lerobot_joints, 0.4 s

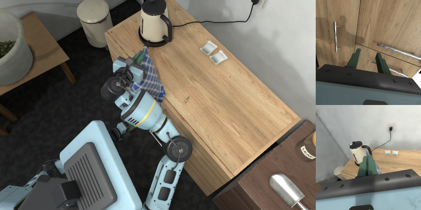R joints 151 20 -73 79 34 -94 -116, 720 -166 848, 91 -32 -27, -33 -94 0, 4. L joints 72 6 -55 83 15 -30 -74, 632 -110 299, 66 -66 -36, 25 -26 93, 44. Torso joints 203. Camera 121 -319 1767, 39 6 -92, 12 -99 -2
{"right_j1.pos": 151.1, "right_j2.pos": 19.7, "right_j3.pos": -73.2, "right_j4.pos": 79.0, "right_j5.pos": 33.7, "right_j6.pos": -93.6, "right_j7.pos": -116.4, "right_grip.pos": 3, "left_j1.pos": 71.8, "left_j2.pos": 6.2, "left_j3.pos": -54.6, "left_j4.pos": 82.7, "left_j5.pos": 14.9, "left_j6.pos": -29.7, "left_j7.pos": -74.0, "left_grip.pos": 40, "t1.pos": 203.2}

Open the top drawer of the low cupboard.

{"right_j1.pos": 147.5, "right_j2.pos": 10.6, "right_j3.pos": -75.9, "right_j4.pos": 75.0, "right_j5.pos": 30.6, "right_j6.pos": -97.8, "right_j7.pos": -109.2, "right_grip.pos": 5, "left_j1.pos": 72.5, "left_j2.pos": 3.9, "left_j3.pos": -55.7, "left_j4.pos": 78.0, "left_j5.pos": 14.9, "left_j6.pos": -29.2, "left_j7.pos": -74.1, "left_grip.pos": 40, "t1.pos": 203.2}
